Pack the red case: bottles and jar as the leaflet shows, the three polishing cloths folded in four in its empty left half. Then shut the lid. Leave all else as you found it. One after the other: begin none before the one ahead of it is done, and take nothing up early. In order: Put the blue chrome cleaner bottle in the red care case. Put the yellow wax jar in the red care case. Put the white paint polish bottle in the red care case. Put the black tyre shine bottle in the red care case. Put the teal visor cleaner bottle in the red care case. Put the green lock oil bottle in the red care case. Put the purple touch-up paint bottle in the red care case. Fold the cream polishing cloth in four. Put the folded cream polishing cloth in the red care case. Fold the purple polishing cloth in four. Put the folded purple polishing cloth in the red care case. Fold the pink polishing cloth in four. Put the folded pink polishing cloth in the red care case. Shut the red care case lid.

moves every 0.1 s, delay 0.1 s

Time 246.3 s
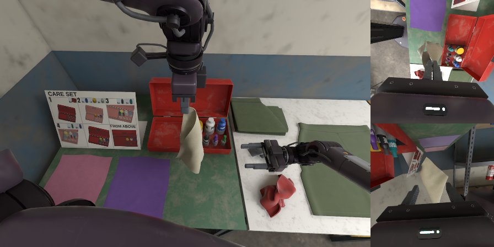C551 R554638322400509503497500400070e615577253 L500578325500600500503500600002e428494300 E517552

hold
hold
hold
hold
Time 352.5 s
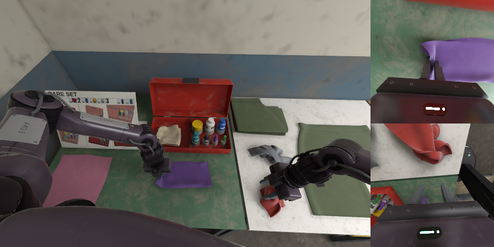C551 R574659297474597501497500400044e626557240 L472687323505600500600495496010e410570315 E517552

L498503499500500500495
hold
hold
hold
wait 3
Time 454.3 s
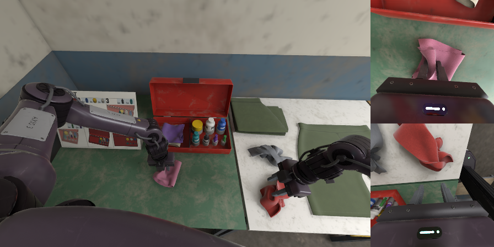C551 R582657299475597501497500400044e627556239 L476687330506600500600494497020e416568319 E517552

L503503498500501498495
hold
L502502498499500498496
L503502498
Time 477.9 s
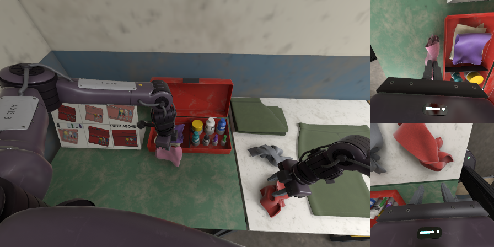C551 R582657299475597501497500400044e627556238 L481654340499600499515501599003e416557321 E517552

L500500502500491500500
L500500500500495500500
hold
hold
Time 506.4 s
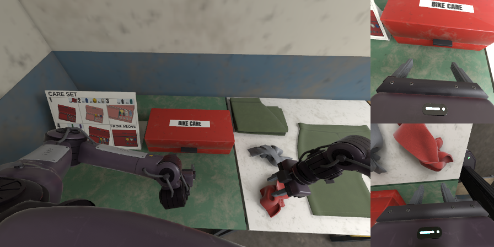C551 R582657299475597501497500400044e627556239 L493659322503571570600500496100e418594306 E517552

hold
hold
hold
hold
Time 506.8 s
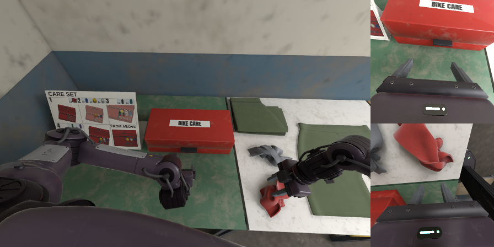C551 R582657299475597501497500400044e627556238 L493659322503571570600500496100e418594306 E517552

done
